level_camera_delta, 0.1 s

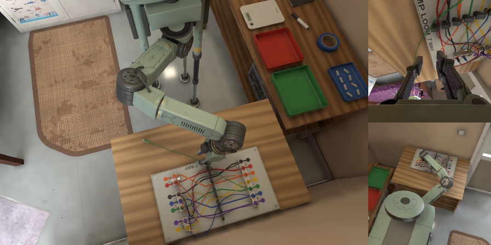R 64 907 155, -36 93 -13, 4 -12 -99, 32. Base. Camera 1038, 0 95 32, 100 0 0

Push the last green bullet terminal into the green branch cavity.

R450505521502511489500
